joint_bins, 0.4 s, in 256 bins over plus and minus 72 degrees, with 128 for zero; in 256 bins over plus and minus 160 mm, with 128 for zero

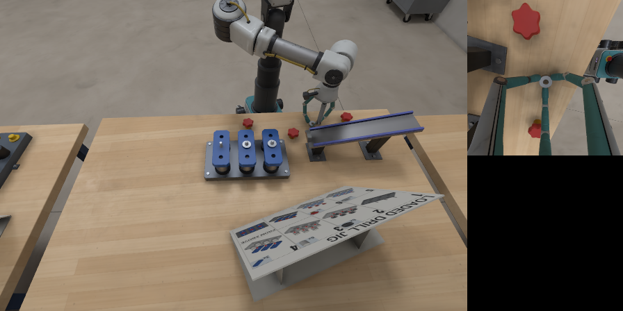R joints 73 23 -86 71 -104 82 76, 585 -44 11, 0 0 -100, -89 47 0, 25, tips 0 -17 199, 17 10 199, -17 10 199. Torso joints 427. Base. Camera 1068 -494 679, -53 12 -84, 26 96 -3

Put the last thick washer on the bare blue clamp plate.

133 130 130 133 131 134 129 15 128 128 128 128 128 128 128 128 128 128 128 128 128
